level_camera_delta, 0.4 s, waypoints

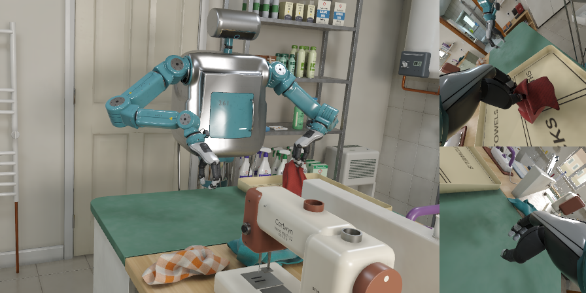R -6 460 1508, 0 100 0, 67 0 -74, 36, tips 15 22 124, 21 72 126, 4 72 126. L 346 426 1733, 0 100 0, 78 0 62, 0, tips 20 -40 124, 24 -56 125, 7 -47 124. Base. Camera 1417, 2 21 98, 100 -7 0

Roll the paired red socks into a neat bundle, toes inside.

R500500501500501500499t500500500i500501500m500500500 L492498496500501500500t499472485i495520491m498509495 B500500500
